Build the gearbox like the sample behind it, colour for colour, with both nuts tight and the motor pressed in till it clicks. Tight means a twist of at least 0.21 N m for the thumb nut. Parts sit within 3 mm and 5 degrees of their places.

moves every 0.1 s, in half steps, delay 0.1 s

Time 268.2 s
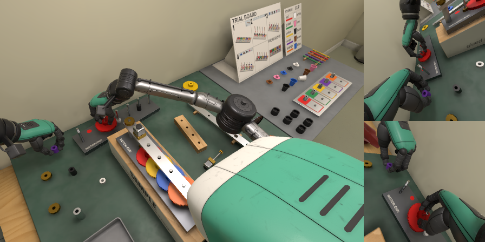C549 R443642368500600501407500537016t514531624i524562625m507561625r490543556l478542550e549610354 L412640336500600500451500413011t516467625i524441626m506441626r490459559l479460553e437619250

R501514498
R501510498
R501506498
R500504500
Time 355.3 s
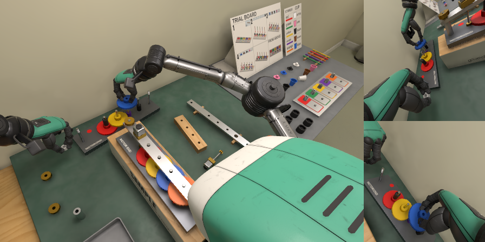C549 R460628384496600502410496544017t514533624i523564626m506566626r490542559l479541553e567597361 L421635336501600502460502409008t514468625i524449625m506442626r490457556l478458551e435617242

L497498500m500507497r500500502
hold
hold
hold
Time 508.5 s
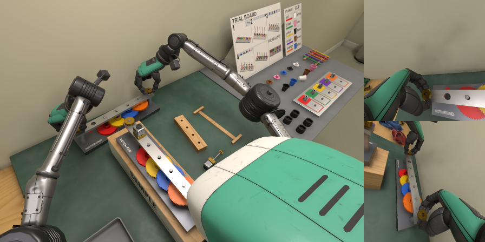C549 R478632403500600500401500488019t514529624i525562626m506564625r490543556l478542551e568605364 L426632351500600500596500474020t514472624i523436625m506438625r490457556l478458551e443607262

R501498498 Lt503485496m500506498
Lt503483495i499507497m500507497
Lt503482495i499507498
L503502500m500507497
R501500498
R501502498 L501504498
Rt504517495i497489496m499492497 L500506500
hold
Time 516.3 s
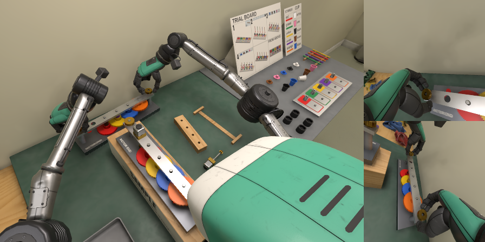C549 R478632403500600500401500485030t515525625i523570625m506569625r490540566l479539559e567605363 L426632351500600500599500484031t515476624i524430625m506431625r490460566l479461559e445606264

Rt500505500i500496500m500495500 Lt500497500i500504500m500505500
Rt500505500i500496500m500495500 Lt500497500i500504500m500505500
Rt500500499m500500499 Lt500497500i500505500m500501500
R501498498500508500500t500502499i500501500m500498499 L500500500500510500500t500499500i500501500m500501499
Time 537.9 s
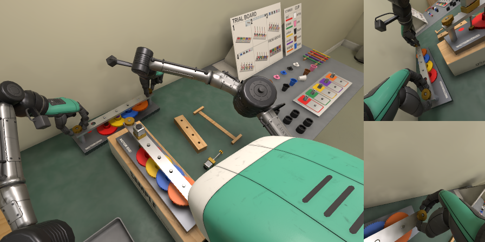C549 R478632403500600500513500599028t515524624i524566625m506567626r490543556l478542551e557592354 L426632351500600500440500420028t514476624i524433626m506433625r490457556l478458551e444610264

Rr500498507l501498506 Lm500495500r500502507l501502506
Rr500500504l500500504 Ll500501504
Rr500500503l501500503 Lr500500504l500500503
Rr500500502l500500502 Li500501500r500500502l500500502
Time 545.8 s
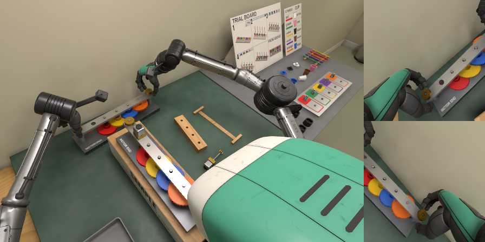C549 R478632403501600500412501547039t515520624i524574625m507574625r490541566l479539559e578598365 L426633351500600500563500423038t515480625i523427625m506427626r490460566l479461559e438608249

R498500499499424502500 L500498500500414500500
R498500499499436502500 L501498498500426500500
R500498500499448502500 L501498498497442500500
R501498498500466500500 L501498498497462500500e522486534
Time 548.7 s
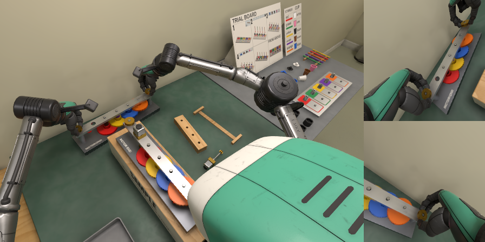C549 R477633403500600500443500582019t514529624i524563625m506563625r490541557l479541552e575593362 L426633351500600499517499401019t515470624i525436626m506437625r491459557l479460552e437611248

R503498500500576500500m500492497r499501499l500501499 L503498500501586498500
R501498498500564500500t502511497i499495499m500495498 L503498500503574500500r500499499l500499499
R503498500501552498500 L503498500502558501500
R503498500501534498500t502513497m500494498r500501499 L503498500499538502500
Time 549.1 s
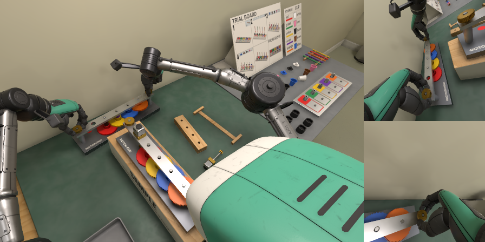C549 R477633403500600500502500600020t514528624i524563625m506563625r490542556l478542551e559591355 L426633351501600501449501414019t515471624i524436626m506437625r490458556l478458551e442611261

R501498498500514500500t501512497m500495498 L503498500499518502500
hold
hold
Rt501509498i499496499m500496499 Lt501487497i498507498m500506498r500499500
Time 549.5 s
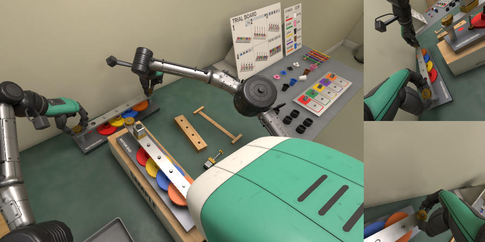C549 R477633403500600500513500599020t514528624i524563625m506564625r490543556l478542551e557591354 L426633351500600500439500421019t515471624i524437626m506437625r490458556l478458551e444610264

Rt500503500i500499500m500498500 Lt500496499i499502499m500502499r500499500
Rt500499500i500501500m500501500 Lt500501500i500499500m500499500r500501500
Rt500499500i500501500 Lt500501500m500498500r500501500
Rt500498500i500502500m500502500 Lt500501500i500498500m500498500
Rt500498500i500502500m500503500 L501500498t500501500i500497500m500497500
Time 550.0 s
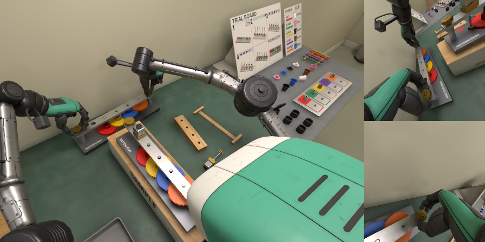C549 R478632403500600500512500599024t514526624i524565626m506565626r490543556l478542551e557591354 L426633351500600500439500421024t515474625i524435626m506435625r490458556l478458551e444610264

Rt500494500i500507500m500507500r500499501l500499501 Lt501505500i500493500m500493500r500500501l500501501
Rt500494500i500508500m500508500r500499502 Lt501508500i500492500m500492500r500502503l501503503
Rr500500505l500499504 Lt500506500r500501506l500501504
Rt501498500i499503500r500499504l501497505 Lt500502500r500501504l501502504
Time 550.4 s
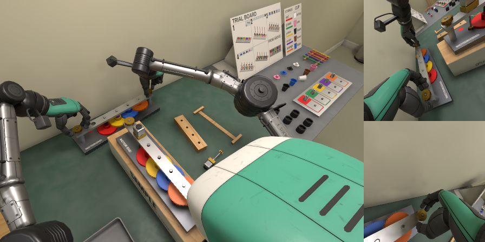C549 R478632403500600500512500599037t514521624i524573626m506573626r490542558l478541552e557591354 L426633351500600500439500421038t515480625i524427625m506428625r490460559l478460553e444610264

Rr500499507l501498506 Lr500500503l500501506
Lr500500502
R500498500500498500500r500499505l500501503 L500498500500496500500r500500502l500499503
R500500500500484500500r500500502l500500502 L500498500500480500500r500500502l501500501
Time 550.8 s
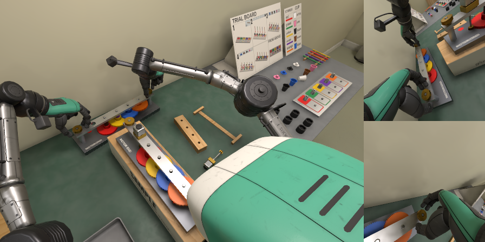C549 R477632403500600500512500599039t515520624i523574626m506574626r490541564l479539558e557591354 L426633351500600500440500420038t515480625i524426625m506427625r490460562l478461559e444610264

R501500498500466500500e536492517 L500500500500462500500r500500502
R501498498500448500500 L501498498500444500500r500500502e474504444
R501498498500436500500 L501496498500428500500r500500502
R501496498499424502500 L503496497502416501500
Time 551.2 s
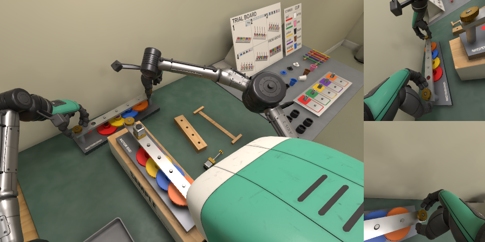C549 R477632403501600500476500597039t515520624i523574626m506574626r490541566l479539559e567590359 L426632351500600499477499403038t515480625i524426625m506427625r490460565l479461559e439611253

R503500500499414502500 L501500498500406500500
R502500501499410502500e554528526 L502498501501400498500
R499498502499408502500 L502498501501398498500
R499498502500410503500 L501498498500398500500
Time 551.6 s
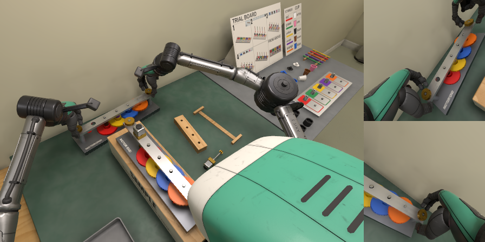C549 R478632402501600500427501568039t515520624i523574626m506574626r490541566l479539559e576594363 L426633351500600500539500408038t515480625i524426625m506427625r490460566l479461559e437609247

R502502501500412503500 L502500501500402500500e519470542
R502500501499418502500 L500500503499410502500
R500498500499428502500 L500498500499420502500
R500500500500442500500 L501498498499434502500
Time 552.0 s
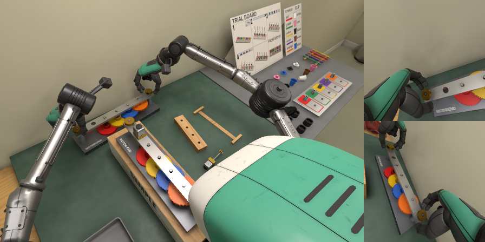C549 R478632403500600500401500511039t515520624i523574626m506574626r490541566l479539559e575602365 L426633351500600501589500455038t515480625i524426625m506427625r490460566l479461559e441603255

R498500499500458500500 L500498497498450499500
R500500497500476500500 L501498498498472499500
hold
hold
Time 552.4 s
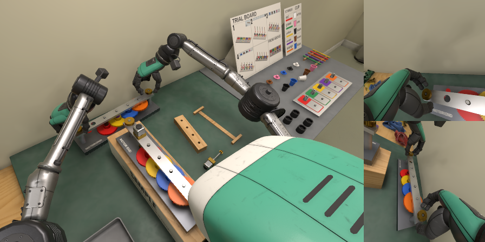C549 R477632402500600500401500484039t515520624i523574626m506574626r490541566l479539559e567604363 L426633351500600500599500484038t515480625i524426625m506427625r490460566l479461559e445602263

hold
Rt500503500i500496500m500496500 Lt500497500i500503500m500503500
Rt500505500i500494500m500494500 Lt500494500i500505500m500505500
Rt500505500m500494500 Li500505500
Rt500504500i500494500m500494500 Lt500495500i500505500m500505500
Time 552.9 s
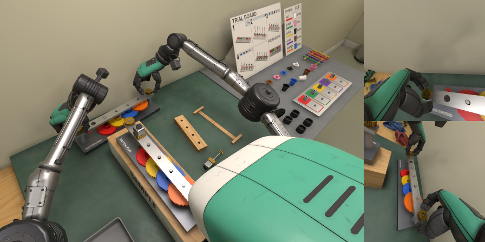C549 R477633402500600500401500485034t515522624i523571626m506571626r490541566l479539559e567604363 L426632351500600500599500484034t515478625i524429625m506429625r490460566l479461559e445602263

Rt500504500i500494500m500494500 Lt500495500i500505500m500505500
Rt500504500i500494500m500494500 Lt500495500i500505500m500505500
Rt500504500m500498499 Lt499495500i500506500m500505500
Rt500501500m500497499 Lt500499500i499502500m500501500
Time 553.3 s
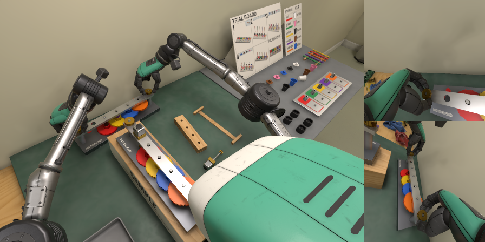C549 R477632402500600500401500485023t515527624i524564626m506565626r490541566l479539559e567604363 L426632351500600500599500484023t515472625i524434626m506435626r490460566l479461559e445602263

Rt500507498i500495498m500495497r500500499l500501499 L500500500t500492498i499504499m500503499r500500499
Rt501514496i499492497m500492497r500500497l501500497 Lt501485495i498507497m500506497r500500497l500500498
R502498501500502500500t501517495i499491497m500490496l501501497 L501500498500504500500t502481494i499509497m500508496
R502498501500516500500r500500497 L501500498500518500500r500500497l501500497
R502498501500534500500t501516495i498491497r500500497l501501498e541490513 L498498499500536500500t502482495i499510498m500509497r500500497l501499497e482500469
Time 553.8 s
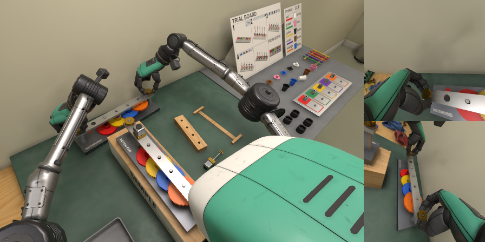C549 R477633403500600500401500490020t515529624i524563625m507563625r490541563l479540556e568604364 L426633351500600500598500478020t516471624i524436625m506437625r490460563l479461557e444602262

R503498500500552500500l500500498 L500498500500558500500i498510497m500508497
R503498500500566500500r500500497l500500498 L500498500500572500500r500500497l500500498
R500496500500576500500 L500498500500586500500t500482494r500500497l500500498e476516444
R501496498500584500500i498490497r500501497l500501498 L501500498501594498500
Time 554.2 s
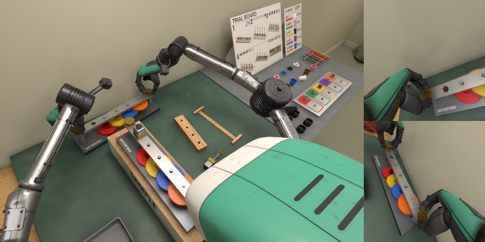C549 R477633403500600500407501536020t515529624i524563625m507563625r490541560l479540554e577599365 L426633351500600499574499432019t516471625i524436625m506437625r491460559l479461554e439605252

R501498498502590501500 L501500498501600498500
R500498500500594500500 L501500498501604498500r499499498l500499498
R502498501500592500500t502516495r500501498l500501498 L500500500501602498500
R503498500501588498500 L500500500501598498500
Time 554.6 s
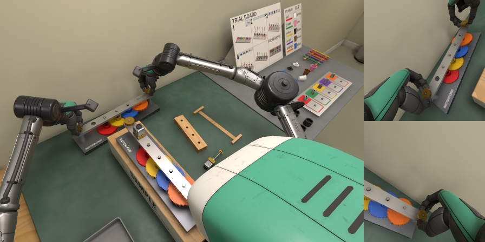C549 R477633403500600499443500582020t515528624i524563625m507563625r490541558l479541553e576593363 L426633351500600499516499401019t516470624i524435625m506437625r490459557l479460552e437609248

R503498500501580498500e436482467 L503500500503590500500e514504543
R500498500500572500500 L503498500503580500500t499483495r500498499l500499499
R501498498500558500500t501514497i499492498m499493498r499501499 L503498500500564500500
R501498498500544500500t501515496 L503498500500548500500
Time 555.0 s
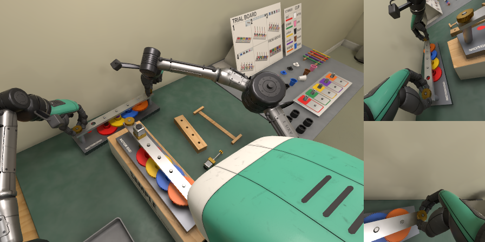C549 R477633403500600500502500600020t516528624i524562625m506563625r490542556l478542551e560590355 L426633351500600500450500414019t516470624i524436625m506437625r490458556l478459551e442610259

R501498498500524500500 L503498500500528500500
hold
hold
hold
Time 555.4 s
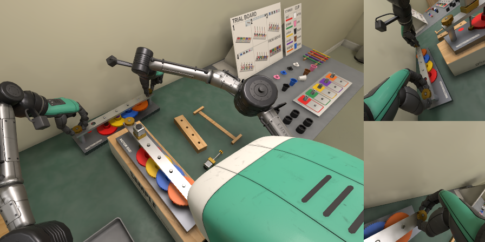C549 R477633403500600500513500599020t515528624i524562626m506563626r490543556l478542551e557590354 L426633351501600500440500420020t515471625i524436625m506437625r490457556l478459551e444609264

Rt501508499i499496499m500496499 Lt500491498i499504499m500504499
Rt500499500i500499500m500499500 Lt501500500i500500501m500501500
Ri500501500m500501500 Lt500501500i500499500m500499500
Rt500498500i500502500m500502500 Lt500501500i500498500m500498500
Rt500498500i500502500m500502500 Lt500501499i500498499m500497499
Rt500498500i500503500m500503500 Lt500502500i500497500m500497500
Rt500493499i500510499m500509499r500499504l500499503 Lt500508500i500492500m500492500r500500503l500500502
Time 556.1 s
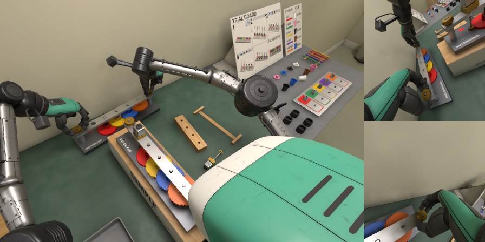C549 R477633403500600500512500599026t515525624i525565626m506565626r490543556l478542551e557590354 L426633351500600500440500420026t515474624i524433625m506433625r490457556l478459551e444609264

Rt500495500i499509499 Lt500507500i500493500r500501504l500501503
Rr500498507l501498506 Lt500505500r500502507l501502506
Ri499502500l500499504 Lt500501500l500501504
Rm501500500r500500504l500500503 Lr500499504
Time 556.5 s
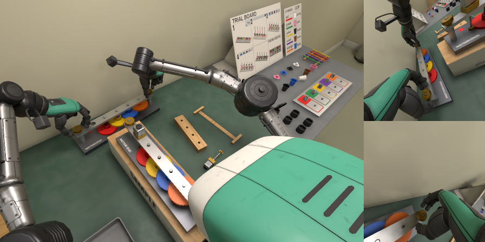C549 R477633403500600500512500599039t515520624i524574625m506574625r490541561l478540555e557590354 L426633351500600500440500420039t515480624i524427625m506427625r490459561l479460555e444609264

Rr500500502l500500502 Lr500500502l500500502
R500498500500492500500r500500502 L500500500500490500500r500500502
R500498500500476500500 L500500500500472500500r500501502
R503498500500456500500r500500502l501500501 L500498500499452502500l500500502
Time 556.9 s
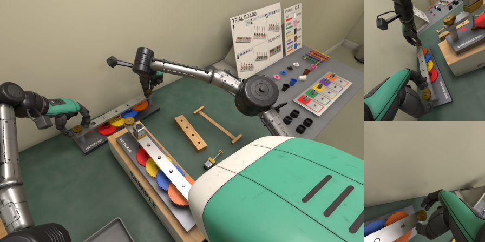C549 R477633403500600500508500600039t515520624i524574625m507573625r490541565l478540558e558590354 L426633351501600500444500417039t515480625i524426625m506427625r490459565l478460558e444610263

R501498498500442500500e558494525 L501498498502436501500
R501498498500430500500 L501498498502422501500e474496437
R501500498500418500500l500499501 L501500498500410500500l501500501
R502500501499412502500 L502498501500402500500
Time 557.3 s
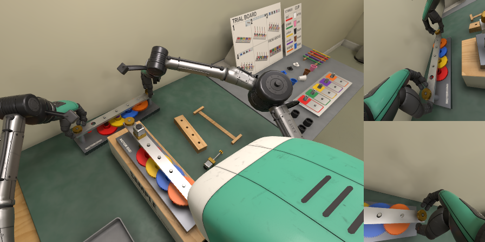C549 R477632402501600500461500592039t515520624i524574625m507573625r490541566l479540559e569590359 L426633351499600499493499400039t515480625i524426625m506426625r490459566l478460559e438611251

R502498501499410502500e546528523 L502496501501398498500
R502500501499408502500 L503498500501398498500
R502500501499410502500 L501498498500400500500
R502504501499416502500 L500500500499406502500e522474549
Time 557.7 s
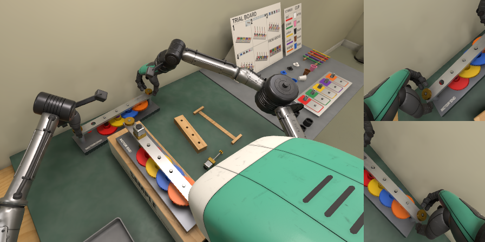C549 R478632403501600500412501547039t515520624i524574625m507573625r490541566l479539560e578596364 L426633351501600500564500423039t515480625i524426625m506426625r490459566l479461560e438606248

R500502500499424502500 L499500502499414502500
R500500500499434502500 L499498502499426502500
R498496499499448502500 L500496500498442499500
R500498497500466500500 L503498500498462499500
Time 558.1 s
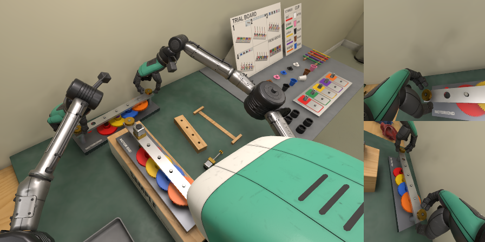C549 R478632403500600500400500491039t515520624i524574625m507573625r490541566l479539560e569604364 L426632351500600501597500477039t515480625i524426625m506426625r490459566l479461560e444602261

hold
R501500498 L501500498499496502500
R501500498500500500500
hold
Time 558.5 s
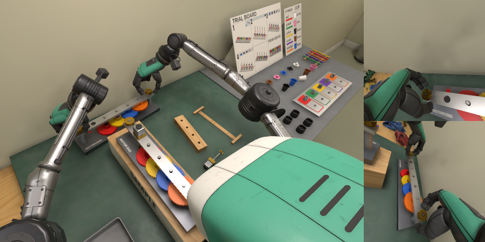C549 R478633403500600500401500485039t515520624i524574625m507573625r490541566l479539560e567604363 L426633351499600500599501484039t515480625i524426625m506426625r490459566l479461560e445601263

R500498500
hold
hold
Rt500505500i500496500m500495500 Lt500494500i500505500m501505500
hold
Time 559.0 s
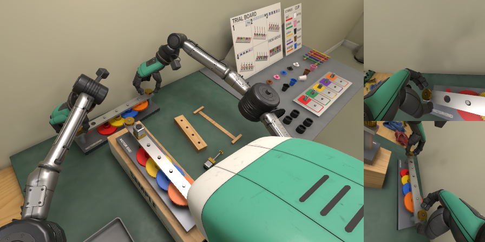C549 R478633403500600500401500485039t515520624i524574625m507573625r490541566l479539560e567604363 L426633351499600500599501484039t515480625i524426625m506427625r490459566l479461560e445601263

Rt500505500i500496500m500495500 Li500505500m500505500
Rt500505500i500496500m500495500 Lt500495500i500505500m500505500
Rt500504500i500496500m500495500 Lt500495500i500505500m500505500
Rt500504500i500496500m500495500 Lt500500499i500505500m500505500
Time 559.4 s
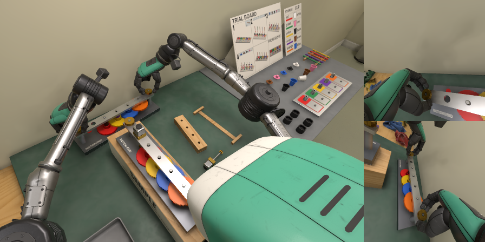C549 R478633403500600500401500485026t515526624i524569625m507567625r490541566l479539560e567604363 L426633351500600500599500484026t515474625i524433625m506433625r490459566l479461560e445601263

Rt500504500i500496500m499500500 Lt500501500i500505500m500505500
Rt500500499i500496500 Lt500496499i499501500m500501500
Rt500502499i500500499m500498499 Lt501487498i499503499m500503499r500500499l500500498
Rt500508498i500498499m500494498r500500499l500501499 Lt502481495i499505498m500505497r500500497
Rt501514497i499495499m500492498r500500497l501500497 Lt502480494i499508497m499507496l500500497
